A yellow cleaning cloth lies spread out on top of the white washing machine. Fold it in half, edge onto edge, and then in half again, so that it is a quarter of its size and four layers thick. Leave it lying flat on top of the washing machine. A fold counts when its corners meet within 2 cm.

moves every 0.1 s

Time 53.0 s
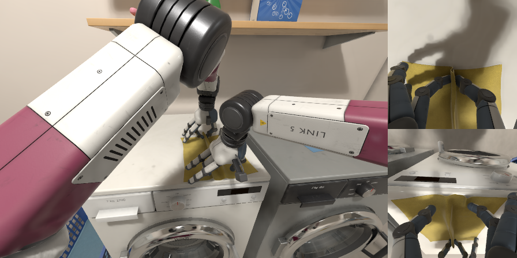C529 R520584336494596528403501477060t500459645i523602630m500537647r477600631e571520257 L511586390498598517599499514001t500512643i523412640m500493645r477412640e496499308

R499501500t500502500i500501499m500496500r500502498
R499501499t500505500m500495500
R499500499t500505500m500495500
Rt500505500
R499500500501501501500t500505500
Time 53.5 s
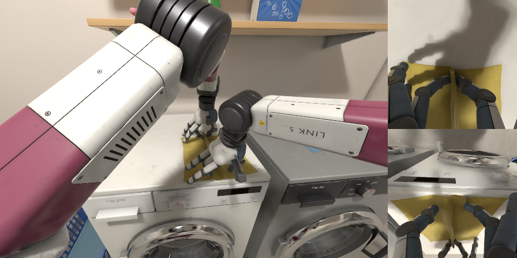C529 R520585336494596528403501477048t500464645i523603629m500530647r477600632e571520257 L511586390498598517599499514001t500512643i523412640m500493645r477412640e496499308

Rt500505500
R500500500500500500500t500503499i500499501m500495499r500502498
Rt500504499i500495504m500492498r500499500
Rt500502500i500500499m500501500r500504496
Ri500501499m500503501r500504496
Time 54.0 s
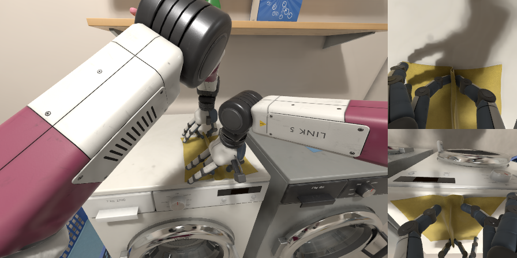C529 R520585336494596529403501478037t500469645i523600632m500524645r477597634e571520257 L511586390498598517599499514001t500512643i523412640m500493645r477412640e496499308

Rr500504497
Rr500504496
R501500500t500501500m500498500r500504496
R502498499t500504499i500497503m500493498r500501499
R504497499500501500500t500504500i500501500m500497500r500502498
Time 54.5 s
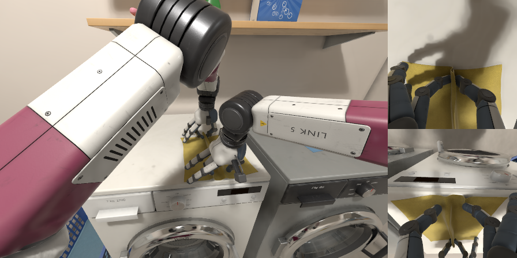C529 R520584336494596529403501478038t500470645i523602629m500526646r477601630e572520256 L511586390498598517599499514001t500512643i523412640m500493645r477412640e496499308

R504498500t500504499i500499501m500496499r500500501
R504501501500500500500t500500501i500501499m500501501r500501499
R504503501500499500500t500501500m500498500
R503503500t500500501m500501501
R501504500t500502500i500501499m500497500
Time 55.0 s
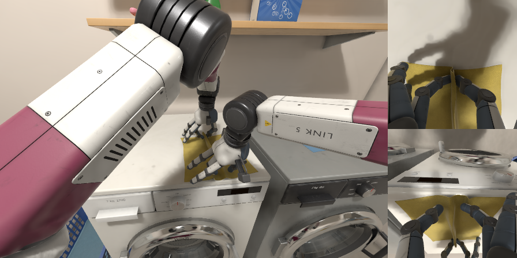C529 R522585336494596529403501478033t500473645i523601631m500523646r477602629e573520256 L511586390498598517599499514001t500512643i523412640m500493645r477412640e496499308

R499504500t500501500i500502498m500501500
R497504500
R496503499m500501500
R497504499
R498504500
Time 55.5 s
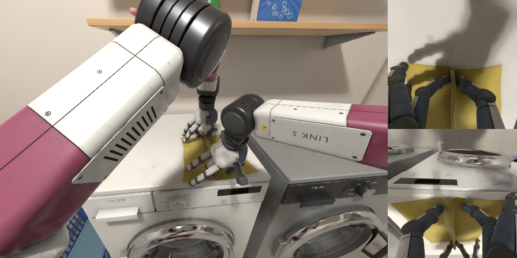C529 R521586336494596529402501478032t500474645i523601631m500524646r477602629e572521256 L511586390498598517599499514001t500512643i523412640m500493645r477412640e496499308

hold
Rt500501500
hold
Rm500501501
Rt500501500i500502498m500500501
R498504500500499499500t500504499i500501499m500495499r500498502
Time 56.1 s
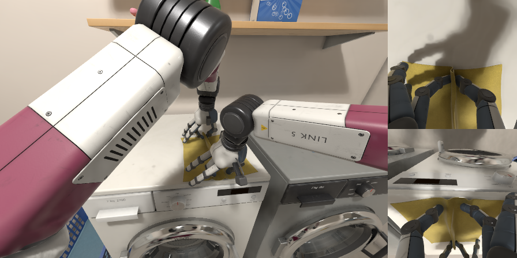C529 R521586336494596529403501478032t500473645i523600631m500523646r477602629e572521257 L511586390498598517599499514001t500512643i523412640m500493645r477412640e496499308

Rt500505499i500498502m500494499r500495505
R498504500500499499500i500496503r500494505
R498504500500499499500i500496503m500496499r500494505
R497504499500499499500t500504499i500496503r500494504
R497504499500499499500i500495504m500497500r500494504
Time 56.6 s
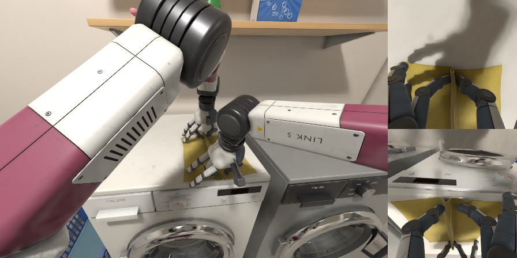C529 R520587336496595530403504476024t500476644i523595635m500517645r477594636e571520257 L511586390498598517599499514001t500512643i523412640m500493645r477412640e496499308

R497504500t500504499i500495504r500494504
R497504500500498499500i500497502r500494504
R497504500t500504500i500500499
R497504499500498500500
Rm500500501r500498501
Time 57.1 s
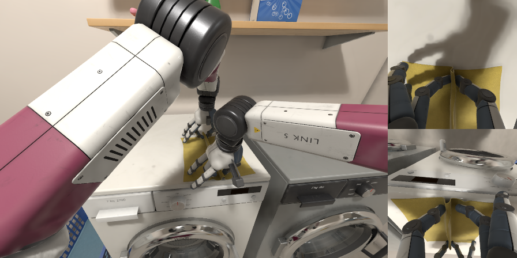C529 R519587336497595530404505474018t500478644i523589640m500513644r477588640e570520257 L511586390498598517599499514001t500512643i523412640m500493645r477412640e496499308

R498504500499499500500t500504500
hold
hold
Rt500504499m500500501
R497505499500498500500t500505499i500504497m500498500r500499500
R496505499500497500500r500498501
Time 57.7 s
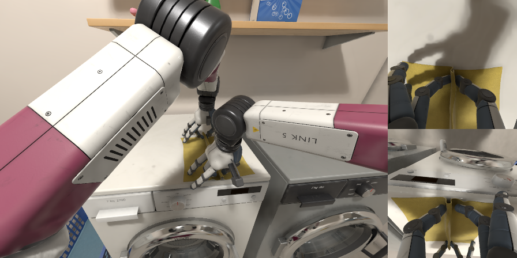C529 R518587336497595530404506473014t500479644i523589640m500511644r477586641e570520257 L511586390498598517599499514001t500512643i523412640m500493645r477412640e496499308

R497504499500497500500t500505499i500503498m500499500r500497502
R497504499m500499500
R496504500499499500500t500505499r500498501
R496504499
R496504499
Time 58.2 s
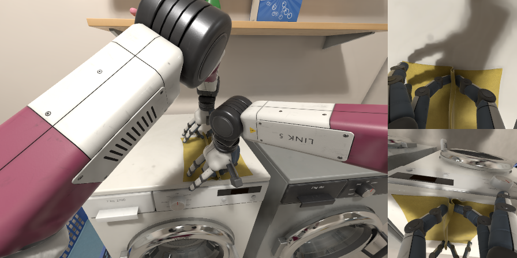C529 R517587335498595530405507470009t500482643i523590639m500509644r477583643e569520258 L511586390498598517599499514001t500512643i523412640m500493645r477412640e496499308

R497504499500500500500t500504500r500499500
Ri500501499
Rm500499500
Rt500504499
hold
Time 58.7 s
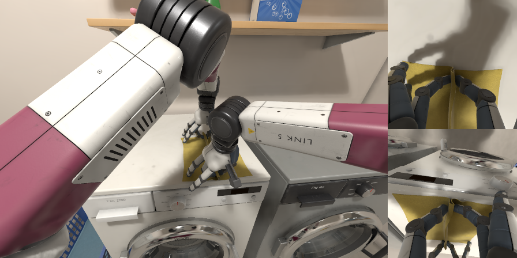C529 R517587335498595531405508470007t500483644i523587641m500508644r477582643e569519258 L511586390498598517599499514001t500512643i523412640m500493645r477412640e496499308

Rt500504499m500499500
hold
Rt500505499m500498499
R498503500499499501500t500507498i500503498m500495498r500499501
R498502500499499502500r500498502
R499502500t500506499i500502498m500496499r500497502
R500501499499500502500t500505499m500496499
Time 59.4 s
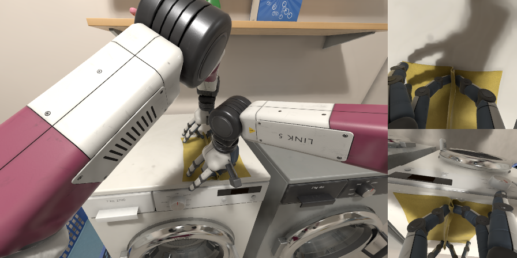C529 R516587335497595530405506469001t500487643i523586642m500505643r477580644e569520258 L511586390498598517599499514001t500512643i523412640m500493645r477412640e496498308

R500501499r500498501
R501501500t500505499i500503498
Rm500495498r500499500
Rt500505498r500499500
Rt500505498m500494498
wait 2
R500496500499499502500 L500496500
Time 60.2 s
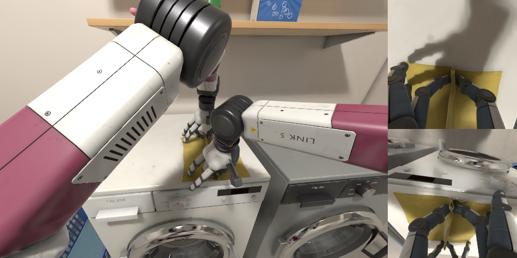C529 R517587335496595529405505469000t500488643i523585642m500506643r477578645e569520257 L511586390498598517599499514001t500512643i523412640m500493645r477412640e496499308

R501491500499499503500t500506498 L500491500
R501483500499500503500t500504499m500496499 L500484500
R500477500499501503500t500502500i500504497m500499501r500501500 L499479500
R497469501501504502500t500501500i500506496m500500501r500505498 L496471500501500500500
R495464501502508501500t500502500i500507495r500507497 L492464501503500500500
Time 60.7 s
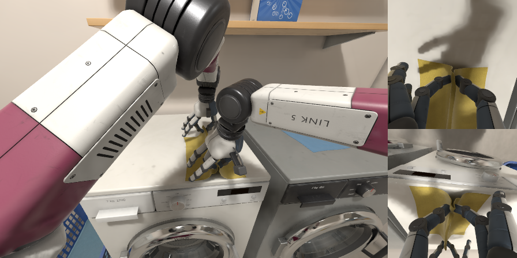C529 R516577335491595529404500471001t500488644i523585642m500507645r477579645e570517256 L510576390498598518599499514001t500512643i523412640m500493645r477412640e494495305

R492460502502510501500i500508495m500498500r500507496 L489459501504500501500
R490460502502509501500i500507495r500505497 L487459502504500501500
R489463504502507501500t500503499r500504498 L487464504503500501500
R490468504503505500500m500497499 L489469504503500500500
R496478503502503501500 L496479503502500501500
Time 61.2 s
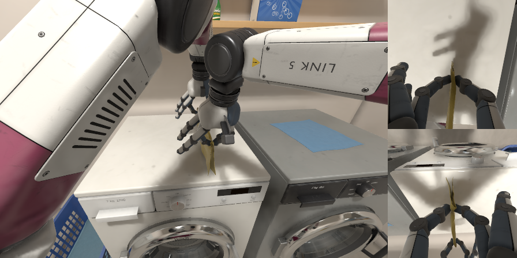C529 R511557337495594534401500485001t500488644i523591639m500507645r477588640e563507254 L504556391497597525599499513001t500512643i523412640m500493645r477412640e490486300

R503488503i500504497 L503488502502500502500
R505496502r500500499 L505497502
R502499501r500501499
Rr500501499 L499499500
hold
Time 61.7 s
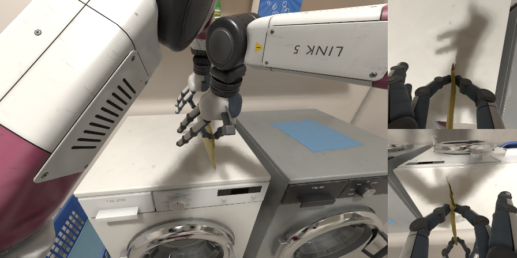C529 R512553337494594534401499486001t500488644i523592638m500507645r477588640e563506254 L505553392496596526599501514001t500512643i523412640m500493645r477412640e491486300

hold
hold
R509507501500499503500 L510507501500499501500
R519515502501498505500 L520514502501499503500
R528524504500497506500 L528523504500499504500
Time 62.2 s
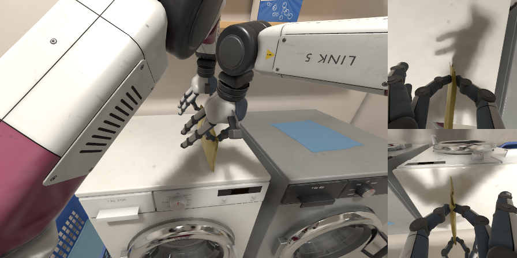C529 R516556338490593535401496485001t500488644i523592638m500507645r477588639e568508253 L509556393494596527599502514001t500512643i523412640m500493645r477412640e494490301

R530527505499497506500 L529528505500499504500
R531529505499498507500 L530530505500499504500
R532531504499498507500 L533531504500499504500
R533532504499498506500 L533531504499499504500
R531530505499498506500 L530530504499499504500
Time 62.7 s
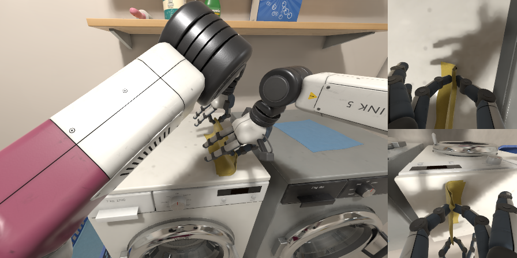C529 R532572340478592533403484480001t500488644i523592638m500507645r477588639e582521251 L525571395485596525598511516001t500512643i523412640m500493645r477412640e503506307

R529526504499498506500 L527526504500499503500
R526523503499498506500 L526523504500499503500
R522519503499498504500 L522519504500499503500
R518515503500498503500 L518515503t500498500m500502499
R510508501500499502500 L510508502500500501500i500501501m500501500
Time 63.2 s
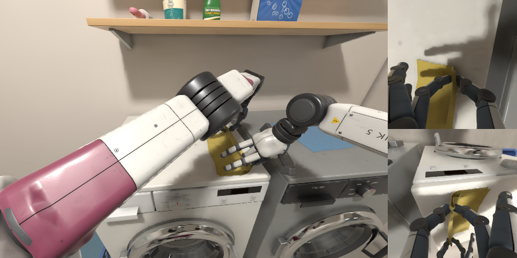C529 R545583342468590530406475477001t500488644i523592638m500507645r477588639e590532249 L537583396479595525597516518001t500511644i523412640m500493645r477412640e505527316

R504502500
R500500500 Li500500501m500502500
hold
Ri500503498
Rt500502499i500504497m500498499r500502499 Lt500499500i500498499m500501500r500498499
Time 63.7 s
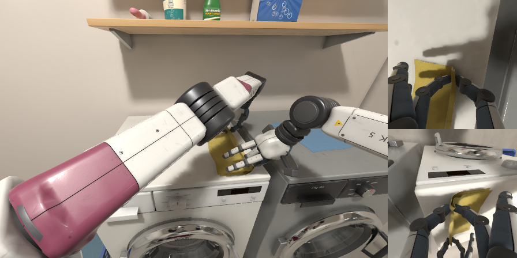C529 R546584342467590530406474477001t500488644i523593638m500507645r477588639e590533249 L538583397479595525597517518000t500511644i523412640m500493645r477412640e504530318

Rt500499500i500504497m500503500r500507495 L500500500t500502500i500493495m500497500r500493495
Rt500495501i500504496m500508501r500511492 Lt500505501i500489491m500492501r500489492
Rt500494501i500504496m500509501r500511491 Lt500506501i500490492m500491501r500490492
Rr500508494 Li500491493r500492493
Rr500505496 Lr500496496
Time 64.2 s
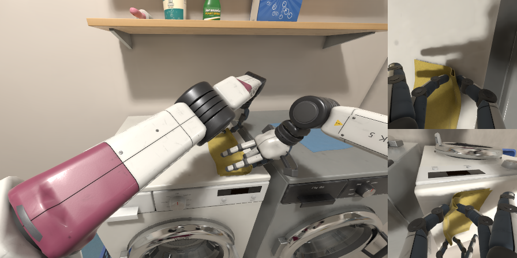C529 R546584342468590530406474477013t500484645i523595636m500515646r477600631e590533249 L538583397479595525597517518013t500516645i523402633m500485646r477401633e504530318

Ri500505496 Li500496496m500499500r500497498
hold
R505499501500501497500t500497500m500503500 L505499500501500498500t500503500m500497500r500496496
R513498502501503493500i500504496 L513498501504501496500t500503500
R517499502502504491500i500504497 L518499502505502495500m500498500
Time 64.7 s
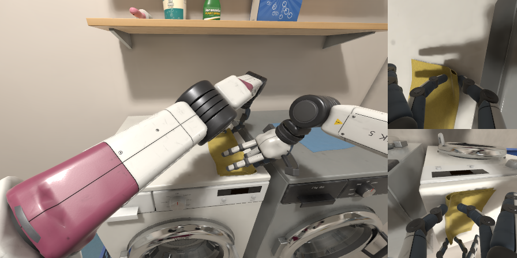C529 R548583343472591531405478478019t500481645i523599632m500518646r477603629e590531249 L541583397482595527597514518019t500519645i523398629m500482646r477398630e505529317

R517502502502504490500 L518502502505502494500r500499499
R513506502501504489500i500504496 L514506502505502494500
R510506501501504489500i500502498 L511506501504502494500
R506504500501503492500 L507505500503502496500
R503504501 L503505501
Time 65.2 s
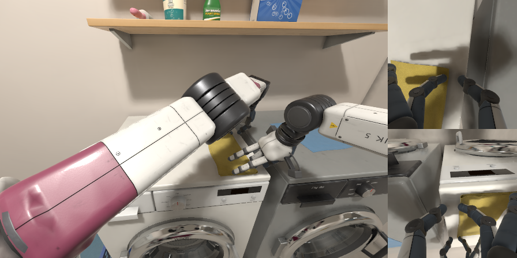C529 R555586343491593535401496485021t500480645i523603629m500519646r477603629e589527249 L548585398492593535599503515020t500520645i523398629m500482647r477397629e508525312

R501499501 L501500501
R500491500t500499500 L501491500t500501500m500499500
R500481496500502500500t500490500m500509500 L499481498499505500500t500509500m500491500
R501473490499504500500t500482500m500517500 L497474495498512501500t500518500m500483500
R503469483498505500500t500476500m500524500 L495475492496516502500t500516500
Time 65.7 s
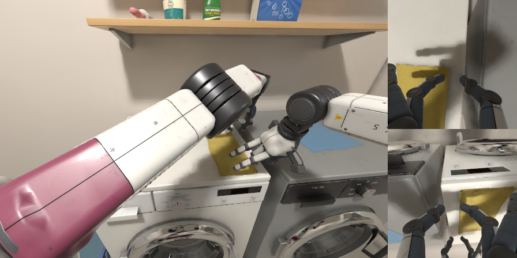C529 R556579342493594535401497488035t500473645i523603629m500526647r477603629e589523247 L547579397494594534600504507034t500526645i523398629m500475647r477397629e507520311

R504471478497505500500t500472500m500527500 L495482491496517502500
R505476474497505500500t500470500m500528500 L494489491496518502500
R506478471497505500500t500469499m500529500 L494491490496518503500
R506479469498505500500t500477500m500524500 L493491488496517503500
R505481469498505500500m500515499 L493493488496517502500
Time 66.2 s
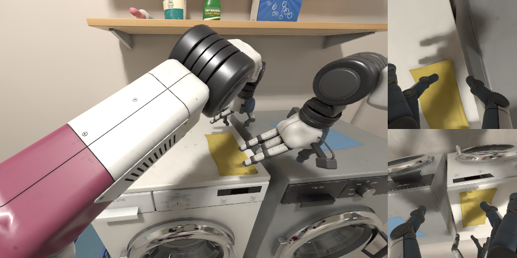C529 R559566328496595532400497497117t500433646i523603629m500568647r477603629e595512237 L544572392500596528596507474054t500537645i523398629m500465647r477397629e505508307

R505482469497505500500 L492494488495517502500
R506483468497506500500t500494499 L492496488495517503500
R507484467497506500500t500496499 L492497487496518502500
R506484467497505500500 L493497487496518502500
R506485467497505500500 L492497487496517502500
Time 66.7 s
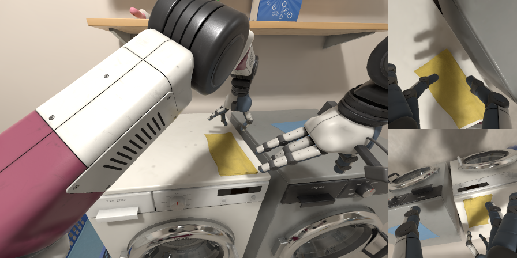C529 R562557310499596528400497508126t500425645i523603629m500574647r477603629e601505225 L541570385504598520582508444055t500537645i523398629m500465647r477397629e500500305

R506486467497505500500 L492499487496517503500
R506487466497505500500 L492500487496517503500
R506486466497505500500 L492501487496517502500
R506486466497505500500 L492502487495517502500
R506487466497505500500 L493503487495518503500
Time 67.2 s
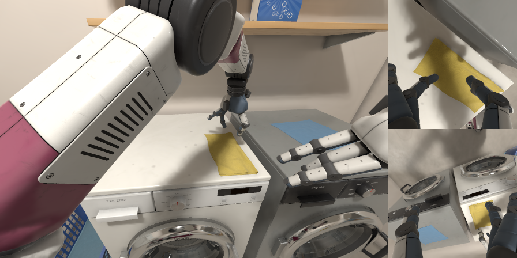C529 R565549292502597524401498517126t500424645i523603629m500574647r477603629e606500211 L536570378505599511560506420055t500537645i523398629m500465647r477397629e496494304

R506488466497506500500e511503478 L493504487496518503500
R507488466497506500500e511506480 L493504488496517502500
R507489466497505500500 L493506489496517502500
R506489466497505500500 L493508490496517502500
R505490470497505500500 L495509492496517502500
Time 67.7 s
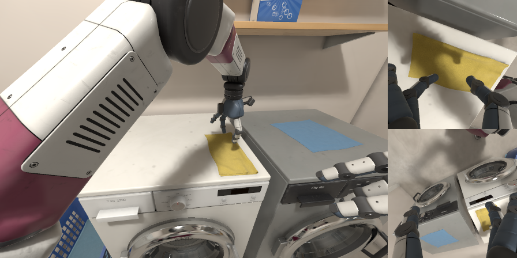C529 R569543274504598520404499527126t500424645i523603629m500574647r477603629e611500198 L533573372503600503531502405055t500537645i523398629m500465647r477397629e492491305

R504493477497505500500 L498508495496517503500
R503496487497504500500 L499506498497513502500
R502498495 L500503500498506501500
hold
L500500500
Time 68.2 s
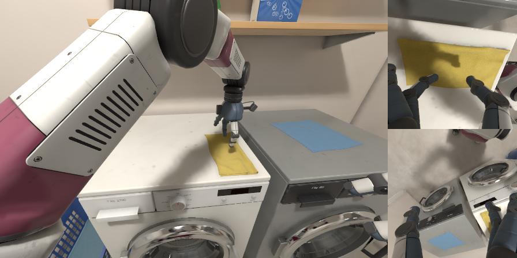C529 R570541267505598517405500532126t500424645i523603629m500574647r477603629e611499193 L532576370500600498514498401055t500537645i523398629m500465647r477397629e491493307

hold
L499509501501501500500
L498523502
L498527501501501500500
L499521501
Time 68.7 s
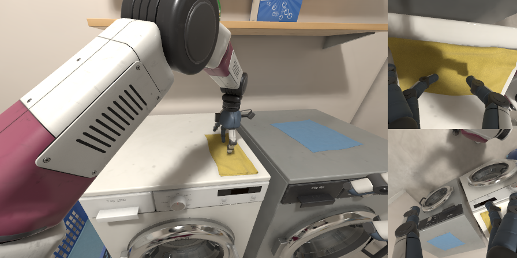C529 R570541267505599516405500532126t500424645i523603629m500574647r477603629e611499193 L531584370500600499512499401055t500537645i523398629m500465647r477397629e492495308

L500512500
L500507500t500499500m500501500
L500504501t500497500m500504500r500501501
L499502502t500494499i500504503m500509499r500504504
L499502502t500499500i500499500m500501500r500500501
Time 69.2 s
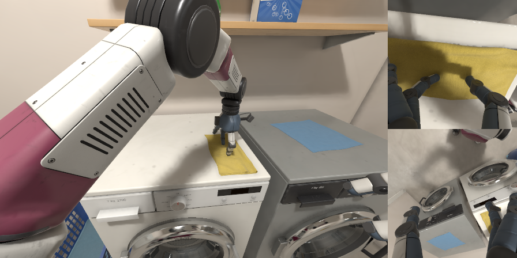C529 R570541267505598516405500532126t500424645i523603629m500574647r477603629e611499193 L531587371500600500512500401048t500534645i523399630m500469646r477399630e493497309

L500502503t500495499i500501501m500506499r500502502
L500502503t500494499i500504503m500507499r500504503
L499502503i500506505r500506505
L499502503t500494499i500506505m500506499r500506504
L499502504t500494500i500506505m500505500r500503502
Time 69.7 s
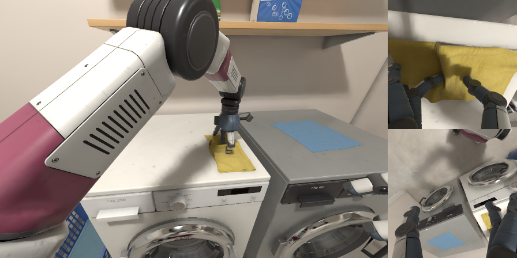C529 R570541267505598517405500532126t500424645i523603629m500574647r477603629e611499193 L531587373500600499512499401035t500529644i523404635m500476645r477408638e493498311

L499502504t500495500i500507505m500504500r500502501
L499502504t500495500i500507504m500504500
L499502503t500495500i500507504m500504500
L499502503i500507504m500504500r500497498
L499502504t500496500i500506503
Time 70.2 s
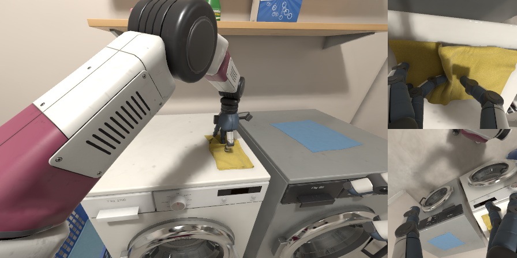C529 R570541267505598517405500532126t500424645i523603629m500574647r477603629e611499193 L531587374500600499512499401024t500523644i523414641m500482645r477413641e492499312

L499502504t500496500m500503500
L499502504t500496500m500503500
L499502503t500496500i500501501m500503500
L500502503t500496500m500503500
L500502504m500503500
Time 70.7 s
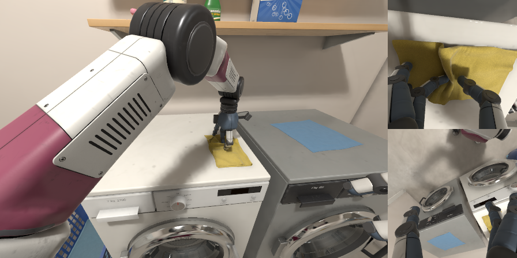C529 R570541267505598517405500532126t500424645i523603629m500574647r477603629e611499193 L531587376500600499512499401015t500519643i523418643m500486645r477411640e492500313

L499502504t500497500
L499502504t500497500m500503500
Lt500497500
Lt500497500m500502500
Lt500497500m500502500
Lt500497500
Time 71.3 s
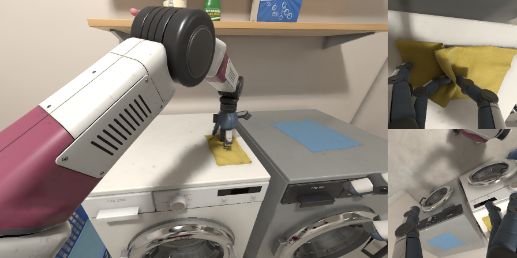C529 R570541267505598517405500532126t500424645i523603629m500574647r477603629e611499193 L531587377500600499512499401006t500514643i523418643m500490644r477411640e492501313

Lm500502500
Lt500495499m500506498
L500500500t500495499i500502501m500507498r500499499
Lt500495499i500503501
L500499500t500495499m500507498
Li500503501m500507497r500498499
Lt500494498m500508497
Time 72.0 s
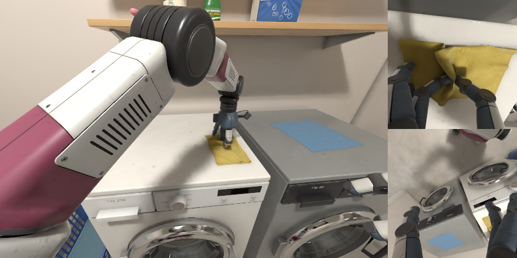C529 R570541267505598517405500532126t500424645i523603629m500574647r477603629e611499193 L531586377500600499512499401001t500511643i523421644m500492645r477414642e492500313

hold
hold
L500496500
L500491501
L500485501
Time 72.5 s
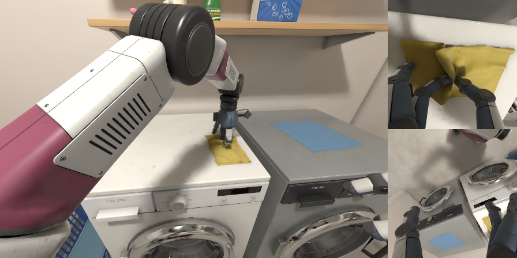C529 R570541267505598516405500532126t500424645i523603629m500574647r477603629e611499193 L531585377500600499512499401001t500511643i523422645m500492645r477412641e492500313

L499479501
L499471503
L498464506
L494460510
L489459513
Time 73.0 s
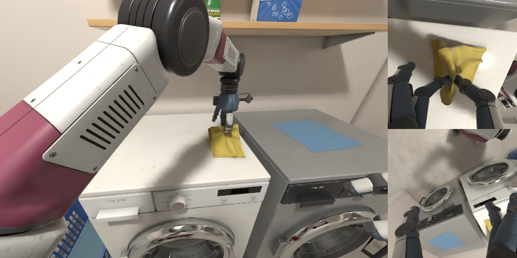C529 R570541267505598517405500532126t500424645i523603629m500574647r477603629e611499193 L529568379500600500512500401001t500511643i523422645m500492645r477412641e489496312

L482463515
L477469514
L475479509501500501500
L478487503503500501500
L486495500
